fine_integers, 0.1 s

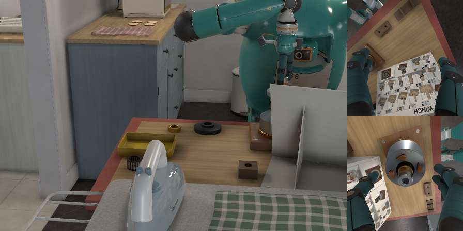R 407 -150 198, 0 0 -100, -93 36 0, 108, tips 0 -64 145, 12 62 147, -12 62 147. L 479 151 303, 0 0 -100, 75 67 0, 126, tips 0 75 145, 12 -74 147, -12 -74 147. Camera 1777 -532 610, -93 4 -35, 4 100 0
40684,-14995,19836,-17758,25908,-14,10831,0,-6353,14538,1152,6186,14655,-1152,6189,14664,47904,15103,30316,12825,28660,0,12610,0,7514,14544,1152,-7407,14654,-1151,-7407,14654

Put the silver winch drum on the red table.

40684,-14995,19536,-17757,25906,-13,10092,0,-5753,14638,1151,5786,14755,-1152,5789,14764,47906,15108,30288,12827,28665,-1,12610,0,7514,14544,1152,-7407,14654,-1151,-7407,14654
